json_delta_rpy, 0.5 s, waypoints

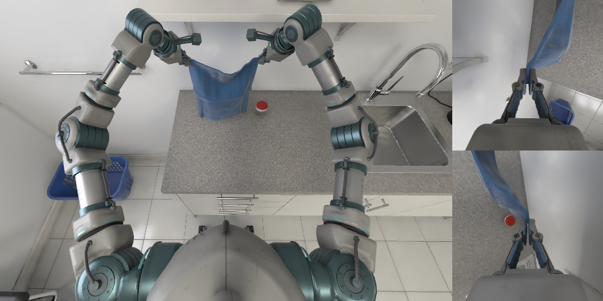R 675 -130 1273, 58 25 -78, 82 -12 57, 2. L 671 141 1268, 58 -26 -77, -81 -8 -58, 2. Base. Head 0 60. Camera 71 0 1675, 50 0 -87, 0 -100 0

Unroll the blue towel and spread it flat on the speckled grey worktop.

{"right": {"position": {"x": 3.2, "y": -4.9, "z": -0.9}, "rotation": {"roll": -3.5, "pitch": -0.8, "yaw": 4.0}, "grip": 0.00}, "left": {"position": {"x": 3.9, "y": 1.0, "z": 7.0}, "rotation": {"roll": 2.0, "pitch": 0.3, "yaw": -1.8}, "grip": 0.00}, "base": {"forward": 0.1, "left": -0.1, "turn_left": 0.0}, "head": {"pan": 0.0, "tilt": -0.1}}
